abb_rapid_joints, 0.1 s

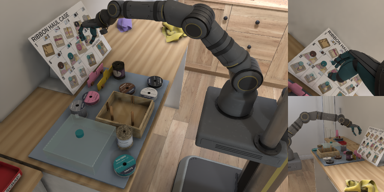R joints -11 40 -26 64 34 28 -21, 710 -32 225, 27 -1 -96, 96 -5 27, 24, tips 12 21 104, 20 57 106, 5 58 105. Torso joints 521. Base. Camera 180 770 749, 24 -70 -67, -95 -32 0
MoveAbsJ [-10.9,40.1,-26.2,64.0,34.2,28.0,-21.1], vmax, fine, tool0;
g_MoveTo 23.8;
Set_thumb [12.4,21.1,104.3];
Set_index [19.9,57.4,105.7];
Set_middle [5.2,57.6,105.4];
Set_torso [521.0];
Set_base [0.0,0.0,0.0];

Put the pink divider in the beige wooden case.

MoveAbsJ [-11.1,40.4,-26.4,64.1,35.0,27.8,-21.7], vmax, fine, tool0;
g_MoveTo 23.6;
Set_thumb [12.3,21.2,104.6];
Set_index [19.9,57.4,105.9];
Set_middle [5.2,57.5,105.7];
Set_torso [517.4];
Set_base [0.0,-0.2,0.0];
